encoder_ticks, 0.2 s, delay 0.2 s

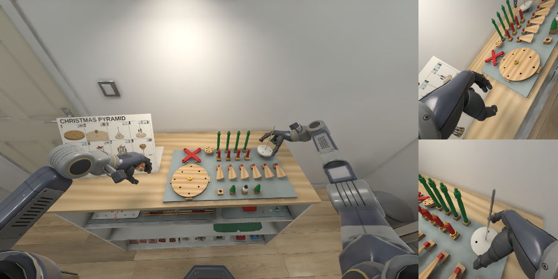R joints 37 68 -48 29 87 -72 -26, 659 -312 81, -16 52 -84, 97 24 -4, 96, tips 15 -12 123, 24 104 125, 6 106 125, -10 40 66, -21 39 60. L joints 83 69 -80 119 72 -71 5, 425 265 152, 0 0 -100, -90 43 0, 40, tips 15 -19 124, 24 -74 125, 6 -74 125, -10 -40 66, -21 -39 59. Torso joints 631. Base. Camera 118 1 619, 74 1 -67, 1 -100 0
2470,2822,1508,2375,3039,1227,1749,96,15,-12,123,24,104,125,6,106,125,-10,40,66,-21,39,60,2997,2831,1140,3397,2865,1235,2109,40,15,-19,124,24,-74,125,6,-74,125,-10,-40,66,-21,-39,59,631,0,0,2048

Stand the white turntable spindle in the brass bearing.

2461,2805,1514,2353,3037,1243,1722,96,15,-13,123,24,106,124,6,106,125,-10,40,66,-21,39,60,2997,2831,1140,3397,2865,1235,2109,40,15,-19,124,24,-73,126,6,-74,125,-10,-40,66,-21,-39,59,631,0,0,2048
